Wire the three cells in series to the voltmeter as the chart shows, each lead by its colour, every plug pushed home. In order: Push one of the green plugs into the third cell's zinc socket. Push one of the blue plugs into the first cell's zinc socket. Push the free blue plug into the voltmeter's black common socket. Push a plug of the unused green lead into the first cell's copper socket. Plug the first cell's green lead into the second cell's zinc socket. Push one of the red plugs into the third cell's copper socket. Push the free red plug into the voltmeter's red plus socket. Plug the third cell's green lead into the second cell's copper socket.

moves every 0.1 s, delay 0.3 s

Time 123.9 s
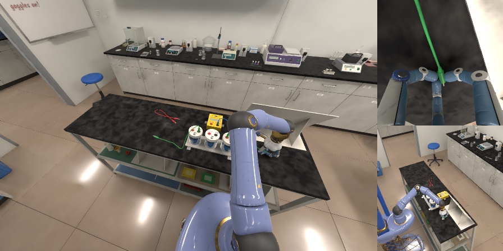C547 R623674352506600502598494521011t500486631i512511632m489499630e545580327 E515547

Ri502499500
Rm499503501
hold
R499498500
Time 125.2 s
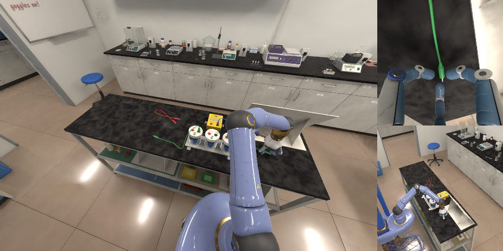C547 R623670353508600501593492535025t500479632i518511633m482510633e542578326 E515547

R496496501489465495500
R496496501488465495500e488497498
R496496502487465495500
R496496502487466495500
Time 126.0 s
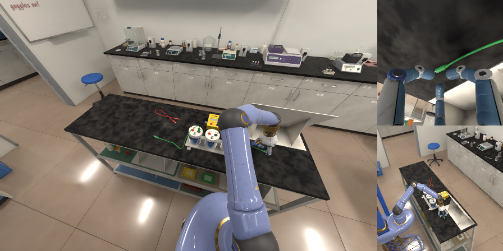C547 R620665358530595490516505599025t500479632i518511633m482510633e534573323 E515547

R496496502482467497500
R497496502481468498500
R497497501481469498500
R497497501481471498500e492502500
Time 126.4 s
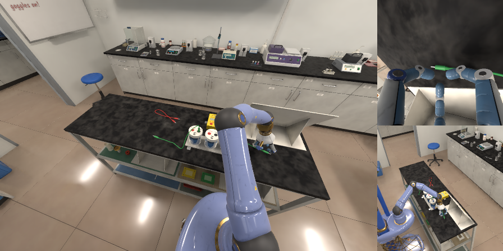C547 R618664359538591486473525593025t500479632i518511633m482510633e531572322 E515547

R497497501483474499500
R497498501485478499500
R498499501489484499500
R499499501493490499500
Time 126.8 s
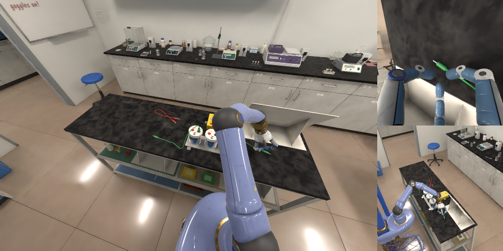C547 R615663360550585482434551555025t500479632i518511633m482510633e528572321 E515547

R500500500496495500500
R500500500498498500500
hold
hold
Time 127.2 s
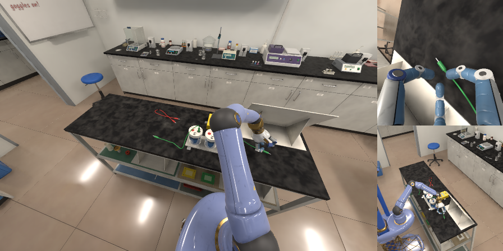C547 R614663361555581481424558529025t500479632i518511633m482510633e527571321 E515547

R501501500500501500500
R503505499500505500500
R507509499500510500500
R510515499500515500500
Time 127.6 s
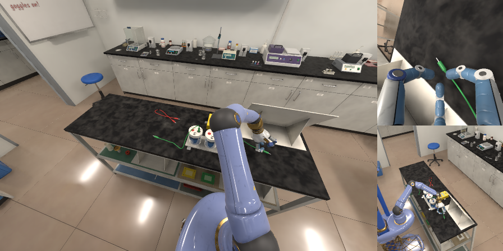C547 R614663361556581481423559525025t500479632i518511633m482510633e527572321 E515547

R511520499500517500500e514529516
R508520499500512500500
R505516500501506500500
R502509500
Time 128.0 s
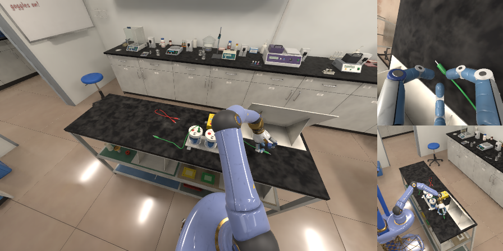C547 R616665360554581475426559533025t500479632i518511633m482510633e530577325 E515547

R501505500500501500500
hold
hold
hold
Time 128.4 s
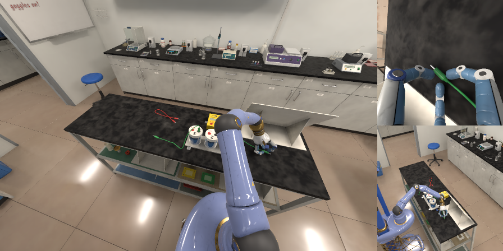C547 R619673360549581467432559544025t500479632i518511633m482510633e534584329 E515547

R500501499t500505500i496497500m504498500
R501502499
R501502500i496497500m505498500
R500502500t500504500i496498500m505498500
R500502500i496498500m504498500
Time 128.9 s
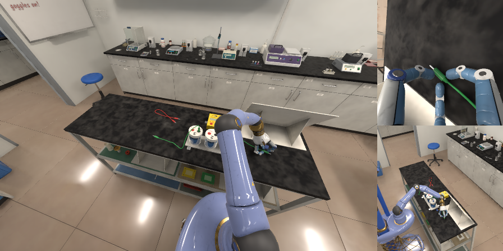C547 R619674360549581467433559544024t500480632i517510633m482510633e534585329 E515547

R500502500t500503500i496498500m505498500
Rt500504500i495498500m505498500
Rt500504500i500501500m500501500
Rt500500499i497500498m503500498
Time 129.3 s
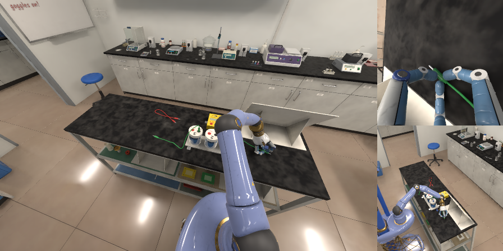C547 R619674360549581467433559544012t500486632i513507633m488506633e534585329 E515547

Rt500502498i494497495m506498495
Rt500501499
Rt500502499m507498496
R501499499i492497495m508497495
R501495499t500502499
R501490499t500503499i491497494m509497494
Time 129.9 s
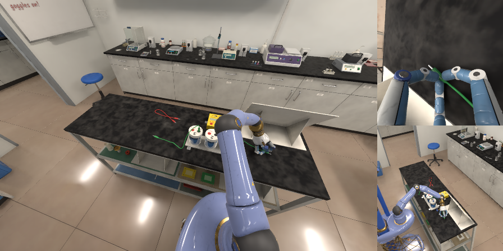C547 R619675360549581467433559544009t500489631i512505633m488505633e534585329 E515547

R500487499i490497494m510497494
R500486500i490497494
R500487500t500503498i489497493m511497493
R500491500t500504497
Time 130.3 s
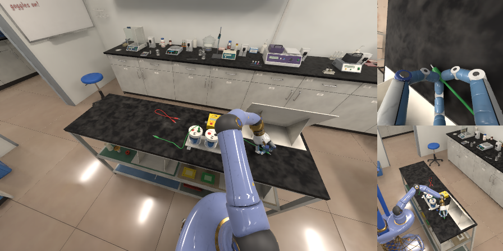C547 R620673360549581467433559544007t500490631i512504632m489504632e534584329 E515547

hold
hold
hold
R500499500
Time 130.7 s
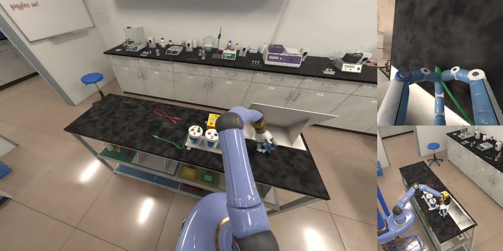C547 R620667360549581467433559544006t500490631i511504632m489504632e534581327 E515547

R497495501502502500500
R494489501504504499500
R489481501506507498500t500503498
R484472501509511498500e484485490
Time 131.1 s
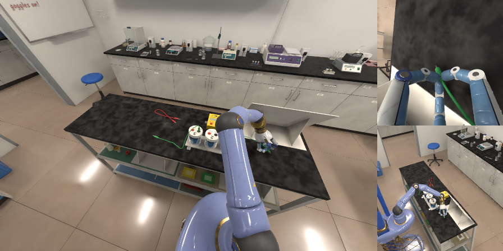C547 R620667360549581467433559544006t500490631i511505632m490505632e534581327 E515547

R478463503512515497500i489497492
R473456504514518496500
R470452503516520496500
R469451502516521497500m511497492
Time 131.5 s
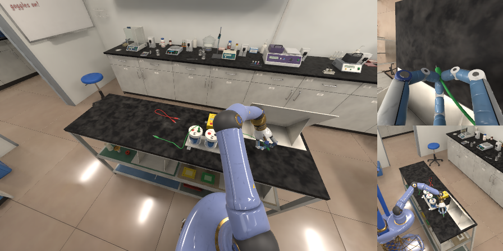C547 R616661360548582469438557553006t500490631i511505632m490505632e530576324 E515547

R468449503516521497500e478480477
R469449504516522498500
R469449504516522498500
R470449504516522499500e485488482
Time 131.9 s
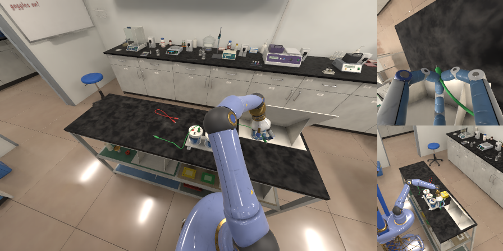C547 R604639362545586476461543582006t500490631i511505632m490505632e520565315 E515547

R469450504515522499500i489497493
R468452505515523500500
R466459504515523500500
R464468505515523501500m510496493
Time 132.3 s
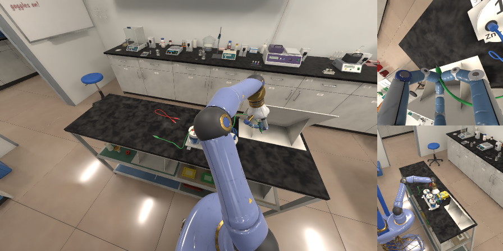C547 R592617363541590484491521597006t500490631i511505632m490505632e512558305 E515547

R459481506515523501500e481504491
R456493507514523502500
R453507508514523502500
R453519508514523503500
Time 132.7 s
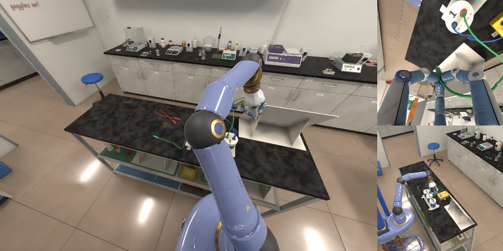C547 R578599364537593492524498597006t500490631i510506632m490505632e507556299 E515547

R456530508514523503500e468521491
R462537507514523504500
R470542505514522504500
R478543503513520504500e475524493
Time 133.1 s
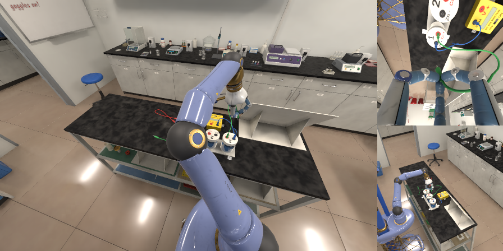C547 R561600366534594499551482584006t500490631i510506632m490505632e496560294 E515547

R485542503510517504500
R490537503508513503500
R495529502506509502500
R498521500504505502500
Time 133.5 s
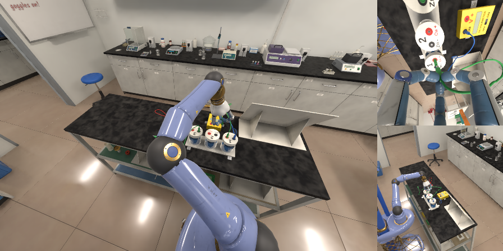C547 R545619367530595509579470554006t500490631i510506632m490505632e483571291 E515547

R500513499i491495493m510495493
R500507499t500505497i491494493e497505501
R500502500500500500500
hold
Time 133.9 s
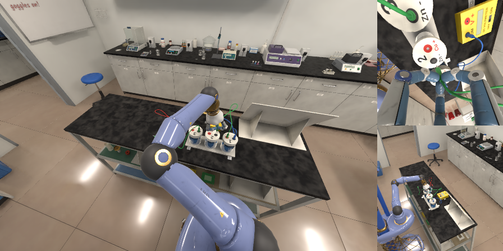C547 R542632368529595513587468539006t500490631i510506632m491505632e479576291 E515547

hold
hold
hold
R500500500
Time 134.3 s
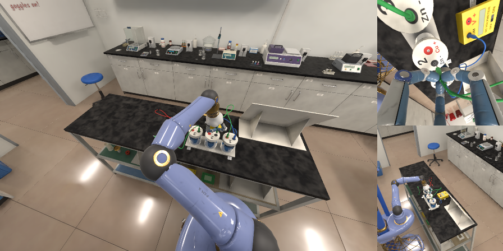C547 R542634368528595513587469538005t500489631i510506632m491505632e478578291 E515547

R500500500500500501500
R500501500499500503500
R501502500498500505500
R502503500497500507500
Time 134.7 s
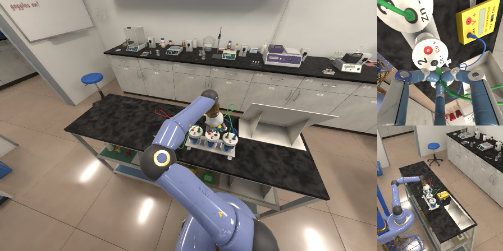C547 R542634368528595513587469538005t500489631i510506632m491505632e478578291 E515547

R502504500497500507500
R501504500498500504500
R500505499
R500505499
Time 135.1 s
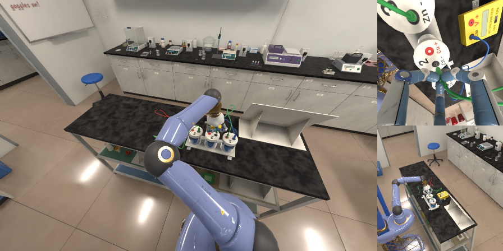C547 R542635368522597511589475539005t500489631i510506632m491505632e481576293 E515547

R500504500
R500503500
hold
hold
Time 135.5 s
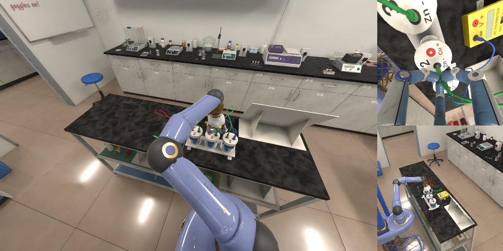C547 R542637367519598509590479539005t500489631i510506632m491505632e483575295 E515547

hold
R500503500t500507495i488493491m512494491
R500505500t500511493i484491487m516491487
R500506501t500511492i483490486m517491486
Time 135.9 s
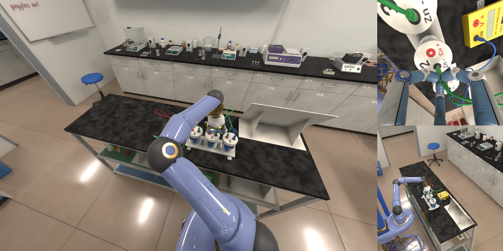C547 R542638367519598509590479539005t500489631i510506632m491505632e482575295 E515547

R500506501
R500507500t500511492
R500508500
R499509500
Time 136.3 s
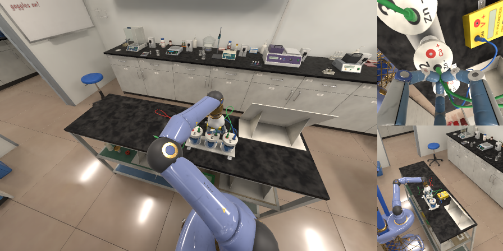C547 R542639368519598509590479539005t500490631i510506632m491505632e482576295 E515547

R500508500
R500507500
hold
hold
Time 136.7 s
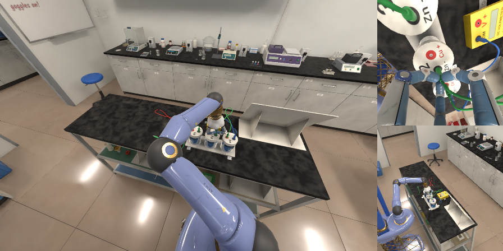C547 R542641368519598510590479539005t500490631i510506632m491506632e482576295 E515547

R500504501t500509494i485491488m515491488
R500502500t500501498i494496494m506496494
R500500500t500492501i505502499m495503499
R499499500t500489503i509505501m491505501
R499496500t500489503i510506502m490506502
R498494499t500495501i506504502m493504502
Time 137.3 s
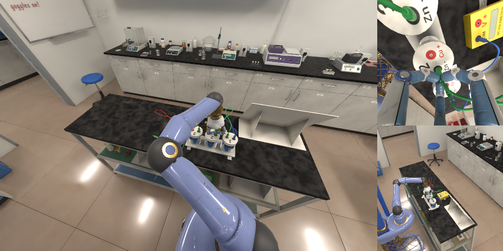C547 R542641368519598509590479539005t500490631i510506632m491505632e482576295 E515547

R496490497500500501500i502501500m498502500
R493486495500501501500e498497494
R492481492501504503500
R491478488501508506500
